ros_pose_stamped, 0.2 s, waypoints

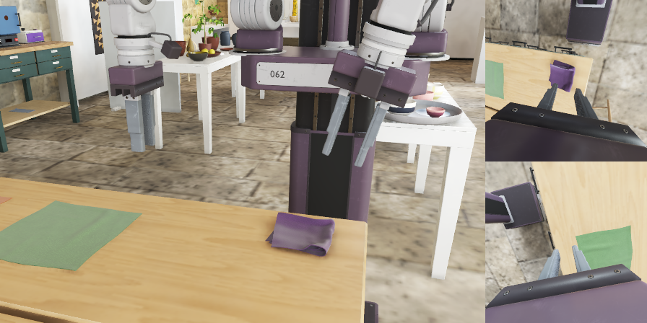R 465 -305 132, 0 0 -100, 100 1 0, 30. L 503 65 159, -2 -25 -97, 7 96 -26, 40. Camera 1159 91 376, -90 -26 -34, -28 96 -1
right_pose: {position: {x: 0.4645, y: -0.3047, z: 0.1324}, orientation: {x: 0.704, y: 0.710, z: 0.000, w: 0.002}}
right_gripper: {position: 0.0303}
left_pose: {position: {x: 0.5034, y: 0.0645, z: 0.1588}, orientation: {x: -0.037, y: -0.991, z: 0.129, w: 0.003}}
left_gripper: {position: 0.0401}

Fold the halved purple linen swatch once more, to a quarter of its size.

right_pose: {position: {x: 0.4648, y: -0.3049, z: 0.1322}, orientation: {x: 0.704, y: 0.710, z: 0.000, w: 0.001}}
left_pose: {position: {x: 0.4973, y: 0.0474, z: 0.1481}, orientation: {x: -0.108, y: -0.987, z: 0.120, w: 0.001}}
left_gripper: {position: 0.0376}
